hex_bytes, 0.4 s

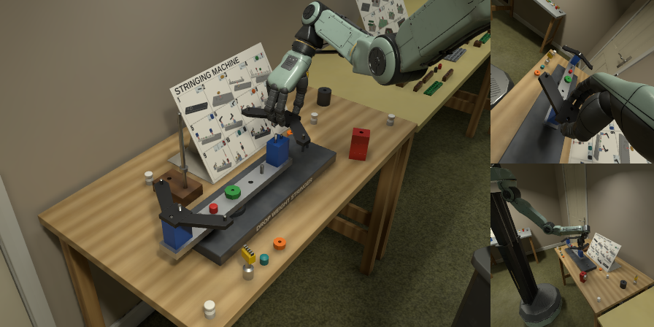R 119 674 1140, 0 100 1, -72 1 -69, 48, tips 19 23 149, 31 90 150, 8 90 150, -13 52 67. Base. Camera 895, 0 59 81, 100 -1 0

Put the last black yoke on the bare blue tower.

80E9648687EF7FF6A2B5F800800800800800800800800800800800800800800800
